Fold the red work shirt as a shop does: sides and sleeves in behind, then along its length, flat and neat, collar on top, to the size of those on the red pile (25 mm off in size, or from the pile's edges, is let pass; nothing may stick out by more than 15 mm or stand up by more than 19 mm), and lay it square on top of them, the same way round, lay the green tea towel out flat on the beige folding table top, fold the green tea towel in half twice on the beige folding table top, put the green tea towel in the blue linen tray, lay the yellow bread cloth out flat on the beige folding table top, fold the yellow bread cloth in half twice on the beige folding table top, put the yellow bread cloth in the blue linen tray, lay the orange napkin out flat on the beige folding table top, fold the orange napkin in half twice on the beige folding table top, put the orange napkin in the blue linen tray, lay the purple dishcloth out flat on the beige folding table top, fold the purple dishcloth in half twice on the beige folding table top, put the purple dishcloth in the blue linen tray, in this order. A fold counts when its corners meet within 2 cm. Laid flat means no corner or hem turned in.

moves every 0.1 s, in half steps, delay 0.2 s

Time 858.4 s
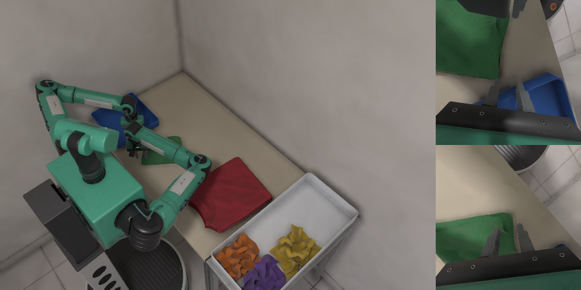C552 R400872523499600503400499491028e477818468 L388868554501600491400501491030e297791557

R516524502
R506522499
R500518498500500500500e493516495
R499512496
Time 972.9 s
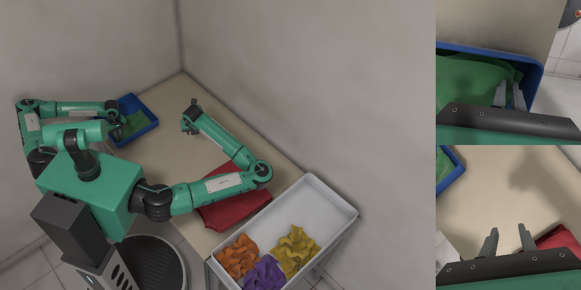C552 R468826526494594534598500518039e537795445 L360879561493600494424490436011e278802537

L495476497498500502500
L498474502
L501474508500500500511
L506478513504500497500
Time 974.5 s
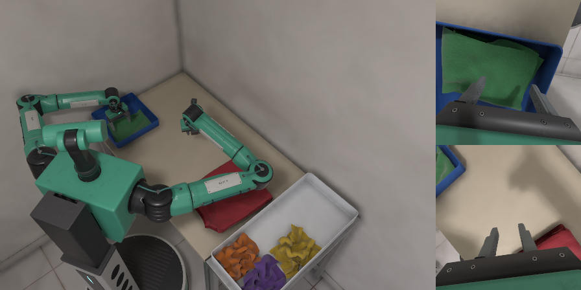C552 R468826526494594534598500518039e537795445 L366869574500600500424500436087e280798539

L510504517500500500503
L508502511
L505500505
hold
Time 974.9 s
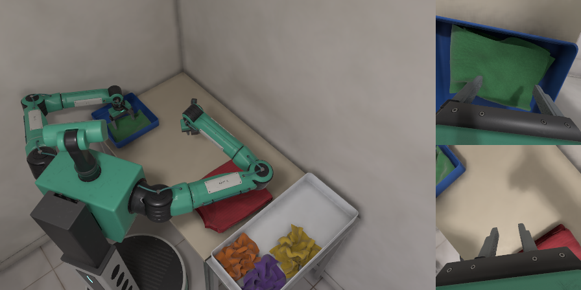C552 R468826526494594534598500518039e537795445 L368870579500600500423500436100e284799541

hold
hold
L498502498
L498510498
L496520499
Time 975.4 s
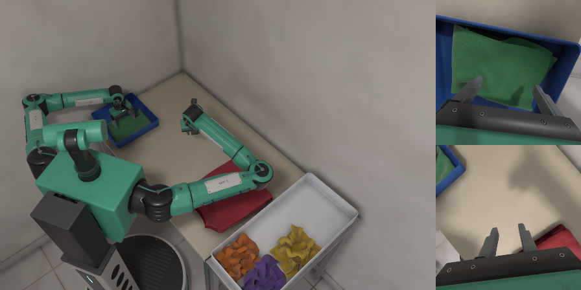C552 R468826526494594534598500518039e537795445 L369870579500600500424500436100e285799542

L494526499
L494530499
L494530499
L496522499
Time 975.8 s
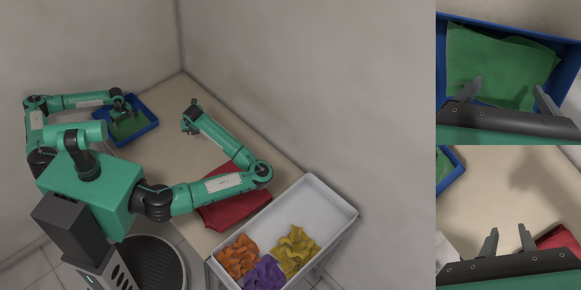C552 R468826526494594534598500518039e537795445 L368876580500600500424500436100e285801541

L496514499
hold
hold
hold
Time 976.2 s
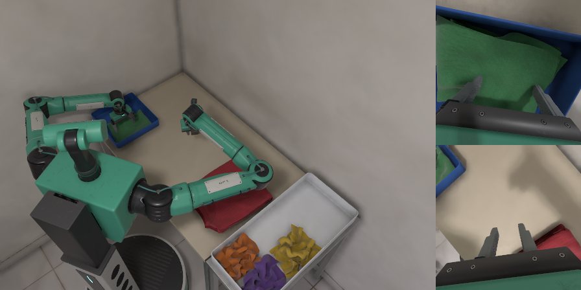C552 R468826526494594534598500518039e537795445 L367879580500600500424500436100e285803541

L500498498
L500500498
hold
L500502498
hold
L500502498
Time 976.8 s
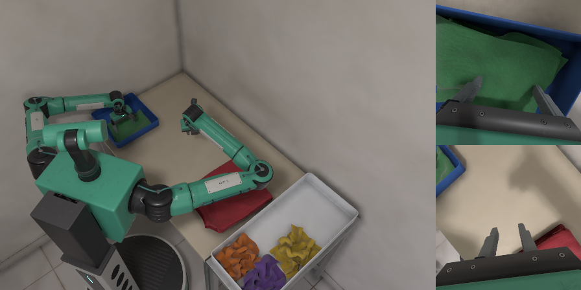C552 R468826526494594534598500518039e537795445 L367880580500600500424500436100e285803541

hold
L500500498
L500500498
L500502498
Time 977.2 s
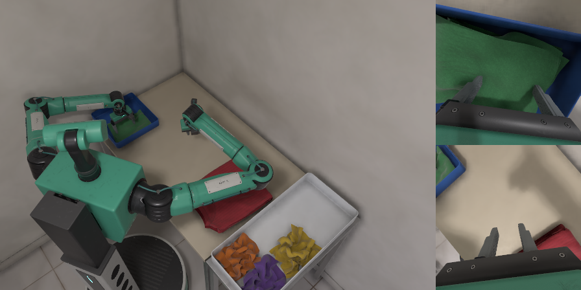C552 R468826526494594534598500518039e537795445 L367880580500600500424500436100e285803541

hold
L500500498
L500500498
hold
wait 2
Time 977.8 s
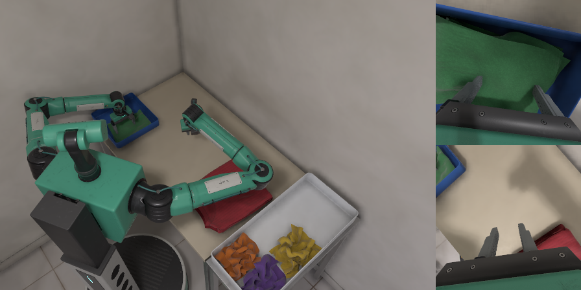C552 R468826526494594534598500518039e537795445 L367881580500600500424500436100e285804541

L500500500
L500500502
L499500504
L499500508502502500500
L497500510
L498500512500504500500
L498500512
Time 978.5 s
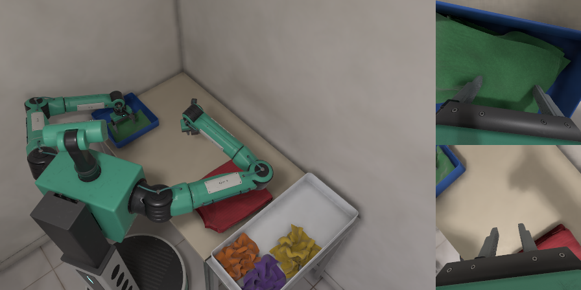C552 R468826526494594534598500518039e537795445 L367881581500600500423500436100e286804541

L500500512
L500500512502502498500
L498500512
L498500512502502500500
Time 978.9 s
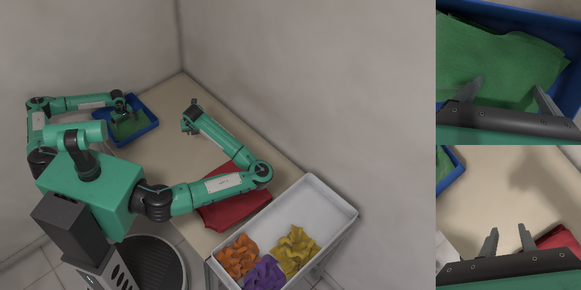C552 R468826526494594534598500518039e537795445 L367881583500600499422499437100e287804542

L498500514502504500500
L498500512
L497500508
L499500506
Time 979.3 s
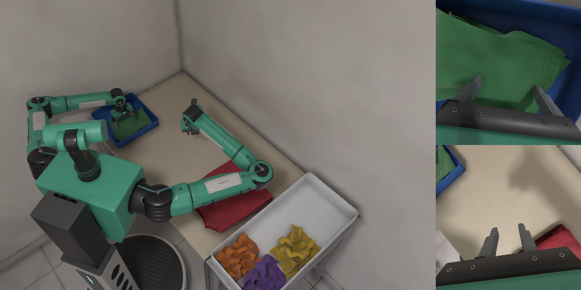C552 R468826526494594534598500518039e537795445 L367881587500600500421500439100e288804542

hold
hold
hold
L500496500
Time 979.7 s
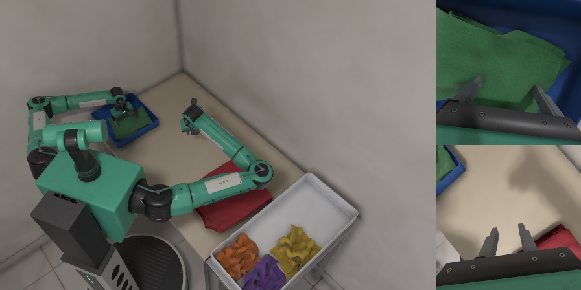C552 R468826526494594534598500518039e537795445 L367881588500600500420500439100e288804542

L500492498
L499482496
L497474494500502500490
L496466488500500500486
L496466482500498500469
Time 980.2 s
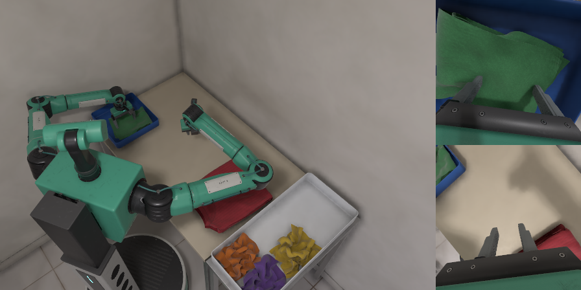C552 R468826526494594534598500518039e537795445 L366878588500600500420500440098e287803542

L495466480500496500500
L497466478500494500487
L497470478
L495476478500496500496
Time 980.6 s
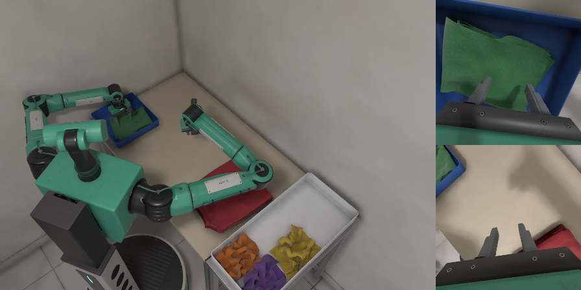C552 R468826526494594534598500518039e537795445 L366872585500600500421500438057e285801541

L496482484
L497486490
L499492494
hold
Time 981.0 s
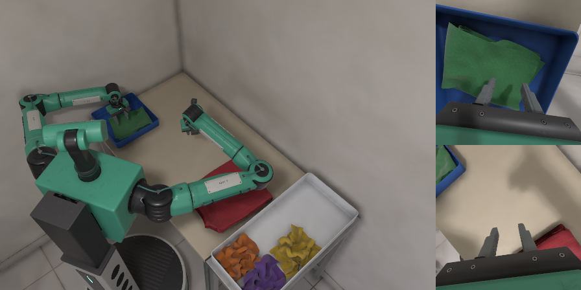C552 R468826526494594534598500518039e537795445 L365868581500600500423500436050e282799540

hold
L499498496500502500500
L499498492500508500497
L496500486500516500507
L495500480500522500500
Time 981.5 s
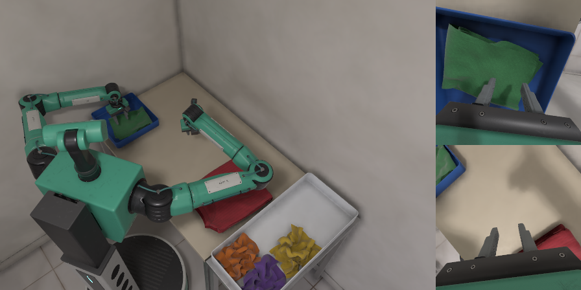C552 R468826526494594534598500518039e537795445 L365867580500600500421500438047e282798540

L493498477500528500500
L495496475500532500495
L495498475500534500500e489492495
L492500473500534500500
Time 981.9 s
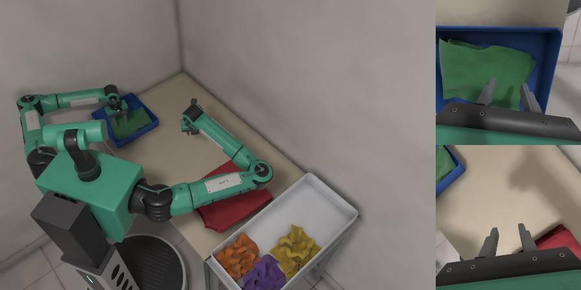C552 R468826526494594534598500518039e537795445 L364867577500600500413500451044e280798539

L492500473500534500500
L494504473500534500494
L494506473500534500500
L494508473500534500497
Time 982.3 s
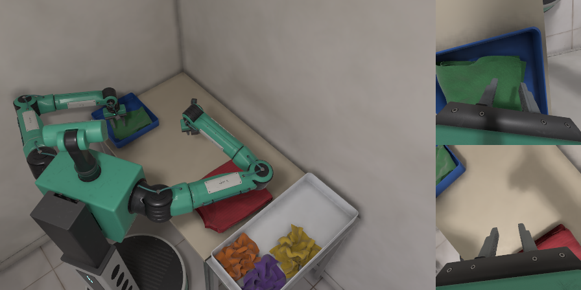C552 R468826526494594534598500518039e537795445 L363868571500600500402500478036e277797537

L494510473500534500500
L494514473500534500497
L496516472500534500500
L496516472500534498497
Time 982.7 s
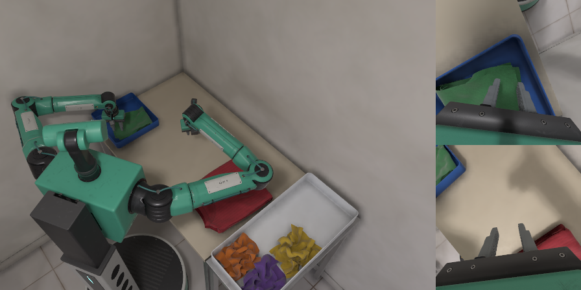C552 R468826526494594534598500518039e537795445 L361870566500600500400500499030e275798536

L495520476500530498500
L495524478500528500500
L498526484500518500500
L499526490
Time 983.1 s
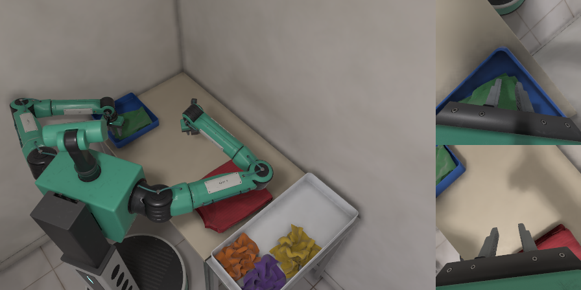C552 R468826526494594534598500518039e537795445 L360875561501600500403501525027e273800535

L499522494e506504503
L499514496
L500506498
hold
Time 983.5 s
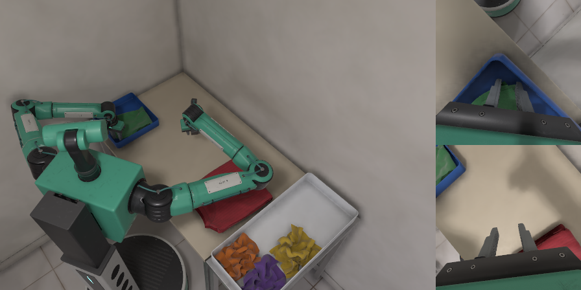C552 R468826526494594534598500518039e537795445 L360879560501600500404501528027e273801535

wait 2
L500500500
L500500502
L500502502
L502502500
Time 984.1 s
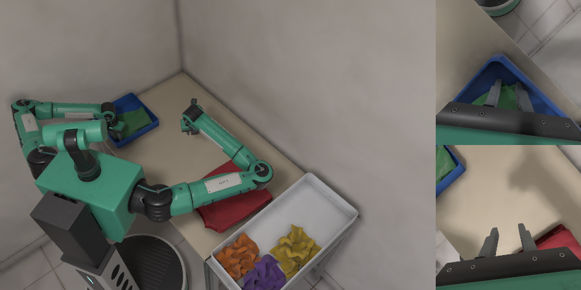C552 R468826526494594534598500518039e537795445 L360880560501600500404501528027e273801535

hold
hold
hold
L500500500
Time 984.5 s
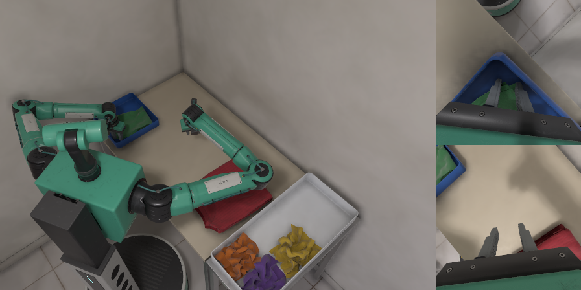C552 R468826526494594534598500518039e537795445 L361881560501600500404501528027e274802535

hold
L500502498
hold
L500502498
L500502498
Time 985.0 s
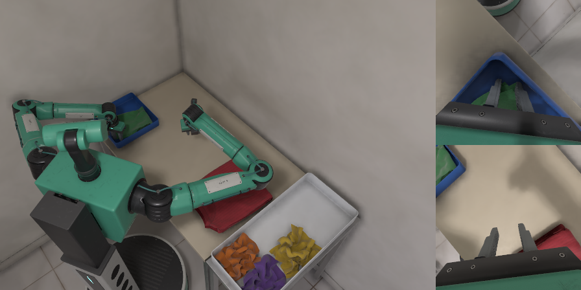C552 R468826526494594534598500518039e537795445 L361881560501600500404501528027e274802535

L500504498
hold
L500502498
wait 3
L498500498
hold
L500502498500500500497
hold
hold
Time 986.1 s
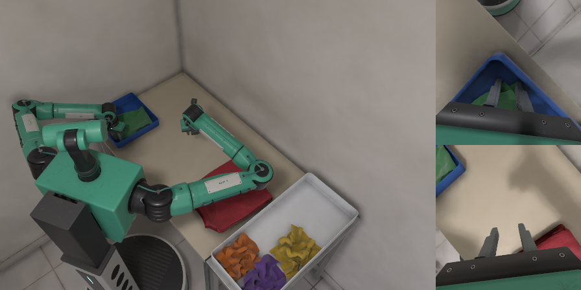C552 R468826526494594534598500518039e537795445 L361882560501600500404501528026e274802535

hold
L500502498500500502497
hold
hold
L498500498
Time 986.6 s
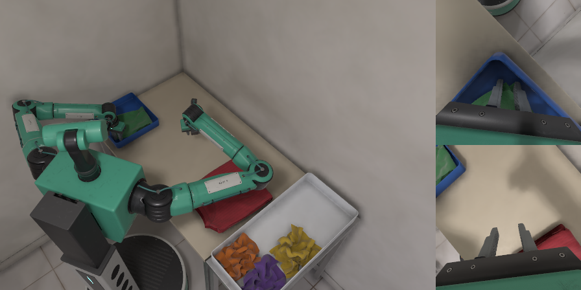C552 R468826526494594534598500518039e537795445 L361882560501600500404501528021e274802535

L498502498498500500497
hold
L499500496500500500500
hold
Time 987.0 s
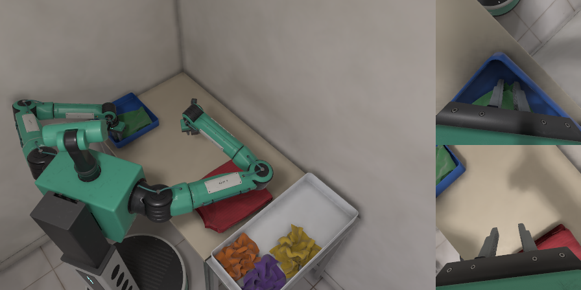C552 R468826526494594534598500518039e537795445 L361882560501600500404501528018e274802535

L498502498500500500497
hold
hold
hold
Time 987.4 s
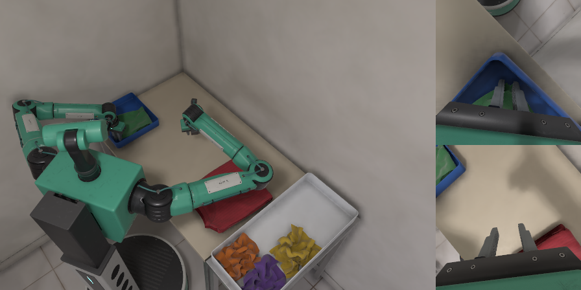C552 R468826526494594534598500518039e537795445 L361882560501600500404501528016e274802535

L500502498500500500497
hold
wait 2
L498500498500500500497
hold
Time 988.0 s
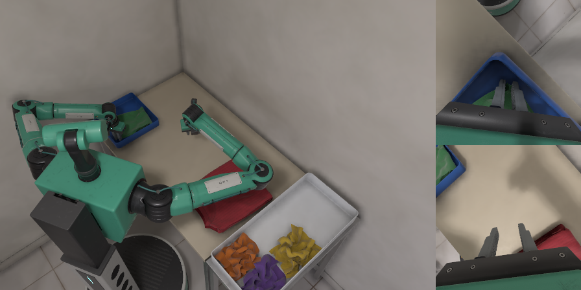C552 R468826526494594534598500518039e537795445 L361882560501600500404501528013e274802535

L500502498
L500502498
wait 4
L500498498
L500492498
L499484496
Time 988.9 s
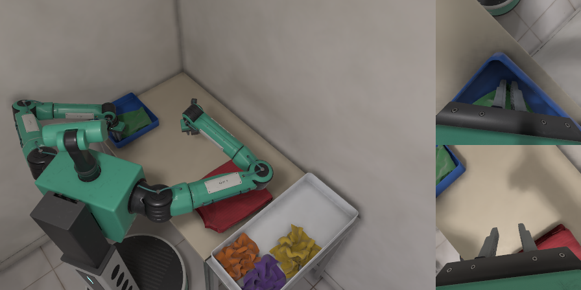C552 R468826526494594534598500518039e537795445 L361882560501600500404501528010e274802535

L499474496500500500505
L500466498
L500464498500500500497
L500464498
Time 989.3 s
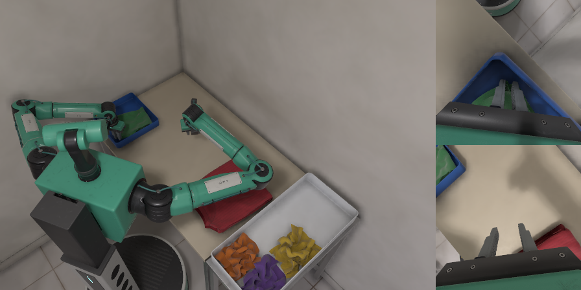C552 R468826526494594534598500518039e537795445 L361879560501600500404501528014e273801535

L500464500500500502504
L500466500
L500470498
L500478498
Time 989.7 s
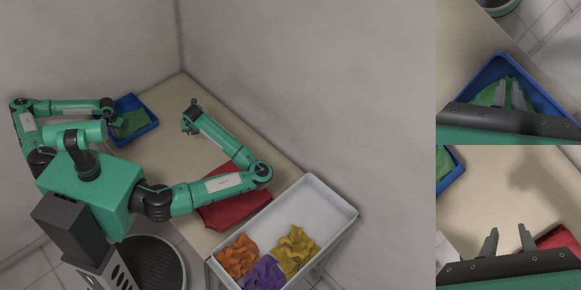C552 R468826526494594534598500518039e537795445 L361871560500600500404500528016e272798535

L500486498
L500494498
hold
hold
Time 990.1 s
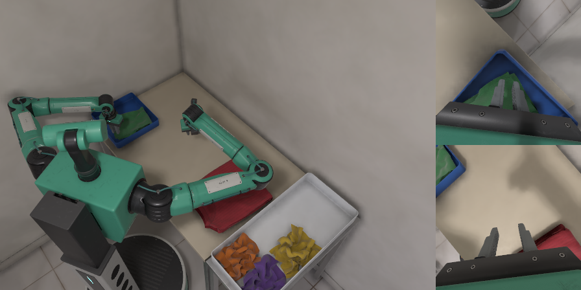C552 R468826526494594534598500518039e537795445 L361867560500600500404500528015e272797535

L500500498498496500505
L500502498498494498506
L500508498496488499500
L500514498494482501507
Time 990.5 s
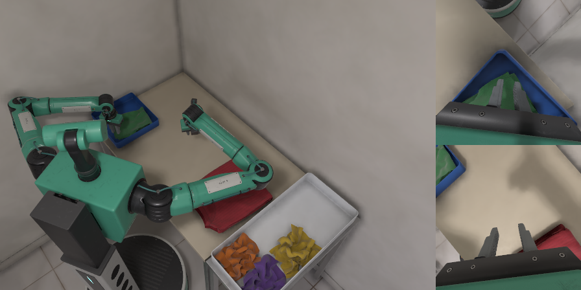C552 R468826526494594534598500518039e537795445 L361867560500600499404500526021e272797535

L502518498492476501500
L504520497492474499506
L502524498492470499500e509508505
L502524498492472499500
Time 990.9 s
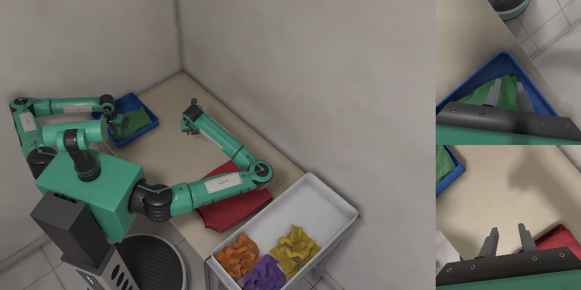C552 R468826526494594534598500518039e537795445 L361870560501600495401502513035e273798535

L502524498494480501500
L501526496496488501500
L500524498
L499520496500498500504
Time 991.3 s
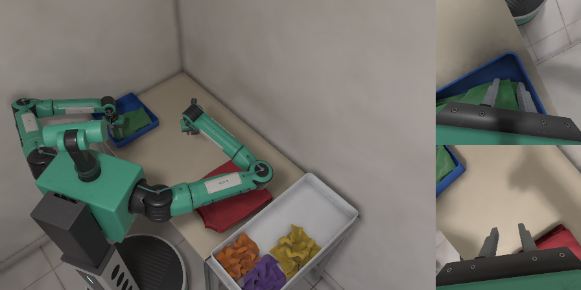C552 R468826526494594534598500518039e537796445 L361877560502599489400502495034e274801536

L499514496500500500500
L500508498500500500497
hold
hold
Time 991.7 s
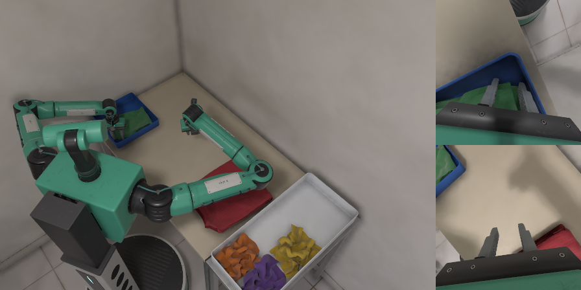C552 R468826526494594534598500518039e537796445 L361880560502599489400502494036e275803536

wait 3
L498500498
hold
L500502498
L502502498
L500502498
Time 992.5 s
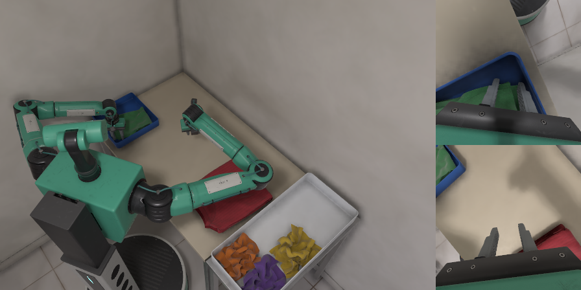C552 R468826526494594534598500518039e537796445 L361881560502599489400502494036e275803536

L500502498
L500502498
L499502496
hold
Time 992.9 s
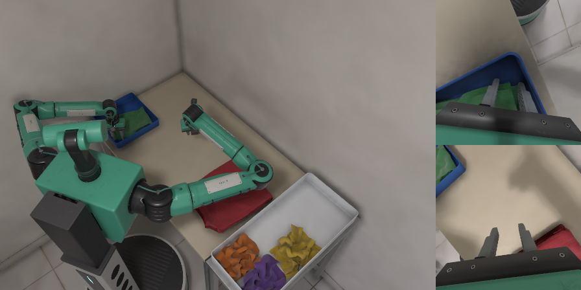C552 R468826526494594534598500518039e537796445 L361881560502599489400502494036e275803536

L500502498
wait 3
L500502498500502498500
L500504498501502494500
hold
L497502496500500498497
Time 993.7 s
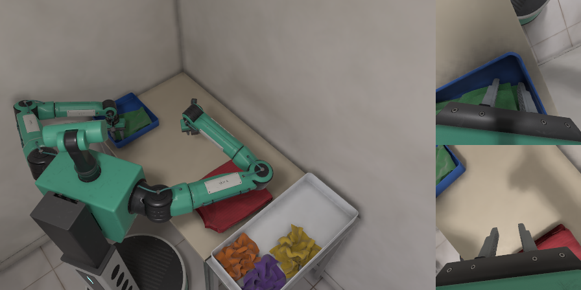C552 R468826526494594534598500518039e537796445 L361881560503599489400502494036e275803536

L500502498
L502502498500500500497
L504500497
L504500497500500498497
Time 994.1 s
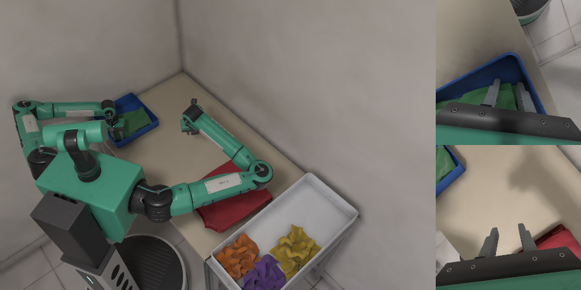C552 R468826526494594534598500518039e537796445 L362881560505599490400505495030e274803535

L504502497
L504502497500500498496
L504500497
L504500497500500498497
